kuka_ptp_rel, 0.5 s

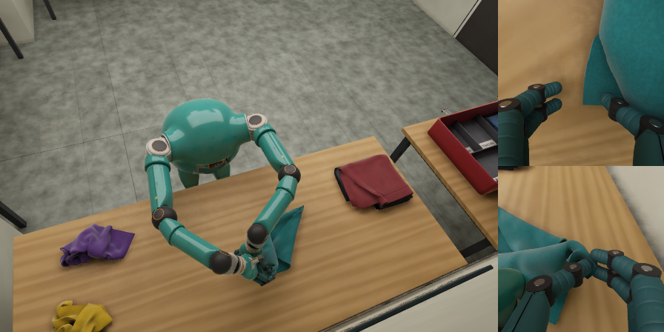R joints 122 40 -53 48 109 -70 38, 725 30 942, 20 74 -64, 98 -14 14, 0, tips 0 6 141, 12 19 145, -12 20 145. L joints 131 35 -79 61 98 -84 -69, 648 -20 834, 12 -14 -98, 55 83 -5, 46, tips 0 32 146, 12 -31 146, -12 -31 147. Torso joints 278. Base. Camera 965 -250 2130, -49 27 -83, 37 93 8

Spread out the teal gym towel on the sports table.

L: PTP_REL {A1 -1.16, A2 0.71, A3 0.10, A4 -0.99, A5 -0.47, A6 0.41, A7 -1.99}
L: GRIP(45.7)
